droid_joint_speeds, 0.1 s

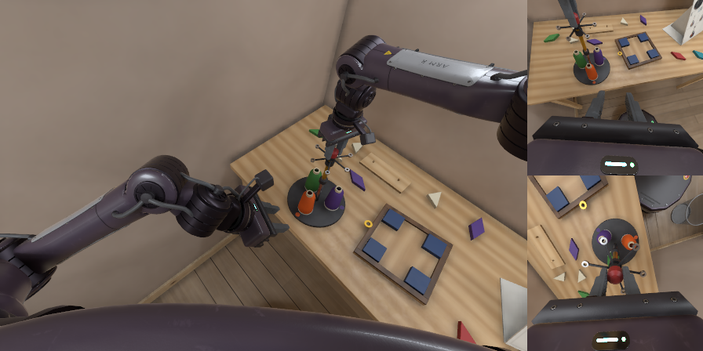R joints 95 20 -112 63 -73 13 105, 598 -157 290, 0 0 -100, -50 87 0, 27. L joints 26 42 -45 134 -66 -39 -101, 359 -7 332, 32 -58 -75, -88 -48 0, 37. Torso joints 933. Base. Camera 128 6 833, 57 5 -82, 8 -100 0

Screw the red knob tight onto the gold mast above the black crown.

[0.07, -0.03, -0.05, -0.03, -0.03, 0.09, 1.89, 1.00, 0.14, -0.02, 0.00, 0.03, -0.15, 0.06, 0.20, 0.66, -0.032, 0.000, 0.000, 0.00]
